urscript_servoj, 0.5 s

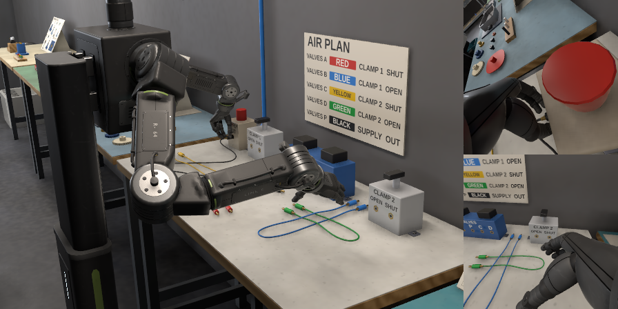R joints -36 40 37 115 87 -58 6, 361 -381 153, 11 63 -76, 99 -17 0, 81, tips 13 -10 103, 18 89 104, 3 90 105, -11 90 102, -24 88 86. L joints 64 47 -85 51 62 -75 119, 558 474 55, 11 -23 -97, 26 -93 25, 24, tips 12 -21 105, 20 -58 105, 6 -57 105, -9 -34 53, -19 -33 48. Torso joints 860. Base. Camera -376 -1428 688, 42 85 -32, 89 -46 -5
servoj([-0.6230, 0.6898, 0.6418, 2.0079, 1.5126, -1.0075, 0.1116]) # right
rq_move(0) # right
set_thumb([0.013, -0.010, 0.103]) # right
set_index([0.018, 0.089, 0.104]) # right
set_middle([0.003, 0.090, 0.105]) # right
set_ring([-0.011, 0.090, 0.102]) # right
set_little([-0.024, 0.088, 0.086]) # right
servoj([1.1182, 0.8177, -1.4829, 0.8957, 1.0890, -1.3134, 2.0688]) # left
rq_move(179) # left
set_thumb([0.012, -0.021, 0.105]) # left
set_index([0.020, -0.058, 0.105]) # left
set_middle([0.006, -0.057, 0.105]) # left
set_ring([-0.009, -0.034, 0.053]) # left
set_little([-0.019, -0.033, 0.048]) # left
set_torso([0.860])
set_base([0.000, 0.000, 0.0000])

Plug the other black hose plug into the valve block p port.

servoj([-0.6213, 0.6911, 0.6399, 2.0055, 1.5123, -1.0071, 0.1116]) # right
servoj([1.1288, 1.1905, -1.5661, 1.5872, 0.9950, -1.1474, 2.3076]) # left
set_middle([0.006, -0.058, 0.105]) # left
set_ring([-0.009, -0.034, 0.056]) # left
set_little([-0.018, -0.033, 0.049]) # left
set_base([0.000, 0.000, -0.0001])
